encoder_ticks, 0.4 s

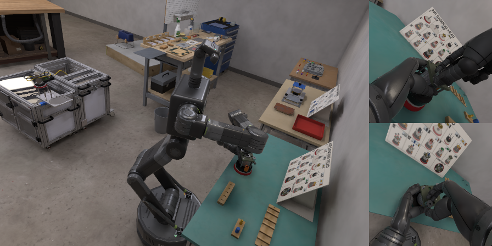R joints 87 0 -103 109 -122 106 -42, 355 43 945, 0 0 -100, 88 -48 0, 25, tips 15 27 124, 24 67 126, 6 67 125, -10 40 66, -22 39 60. L joints -16 9 -18 110 68 -14 22, 387 16 895, 33 -94 -9, -94 -34 1, 52, tips 10 -16 127, 28 -87 127, 1 -79 131, -13 -118 118, -30 -109 99. Torso joints 347. Base. Camera 105 -1127 1840, -9 82 -56, 97 21 14
3041,2050,870,3289,661,3259,1569,25,15,27,124,24,67,126,6,67,125,-10,40,66,-22,39,60,1867,2151,1838,3300,2823,1886,2299,52,10,-16,127,28,-87,127,1,-79,131,-13,-118,118,-30,-109,99,347,0,0,2048

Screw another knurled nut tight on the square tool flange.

3095,2133,817,3398,554,3069,1335,26,14,27,124,23,68,125,6,67,126,-10,40,66,-21,39,60,1872,2162,1830,3298,2838,1896,2289,35,11,-46,123,26,-67,127,2,-68,129,-14,-117,118,-31,-110,98,347,0,0,2048
